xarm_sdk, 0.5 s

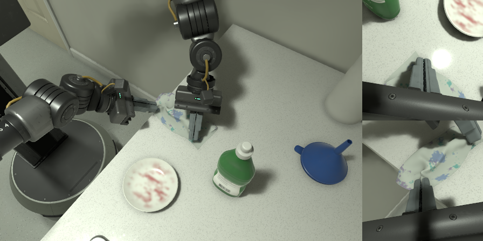R 526 201 28, 52 63 -57, 76 -65 -2, 2. L 669 195 29, 25 -53 -81, -90 -43 0, 2. Camera 824 -94 651, -29 42 -86, 82 57 1
right.set_servo_cartesian([526.3, 201.0, 27.7, -178.0, -54.9, 47.9])
right.set_gripper_position(14)
left.set_servo_cartesian([669.4, 195.1, 28.8, -179.8, -35.8, -64.9])
left.set_gripper_position(13)

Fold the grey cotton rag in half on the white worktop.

right.set_servo_cartesian([521.3, 207.7, 21.9, -178.0, -55.0, 48.0])
right.set_gripper_position(204)
left.set_servo_cartesian([675.0, 202.0, 21.9, -179.9, -36.0, -64.9])
left.set_gripper_position(198)
